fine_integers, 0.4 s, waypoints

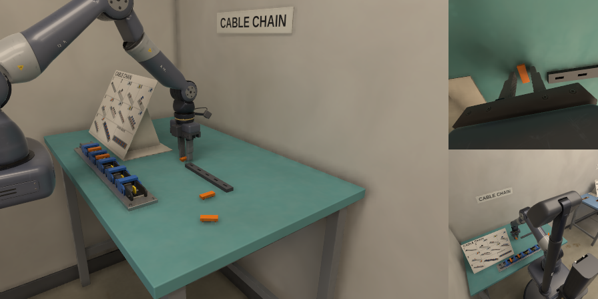R 596 66 19, 0 0 -100, 13 -99 0, 31. Base. Camera 74 -864 414, 56 76 -33, 81 -59 1
59564,6564,1906,31308,2081,-36,3086,0,0,0

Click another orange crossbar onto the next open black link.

59483,6582,1722,31324,1938,1,0,-19,-29,-1
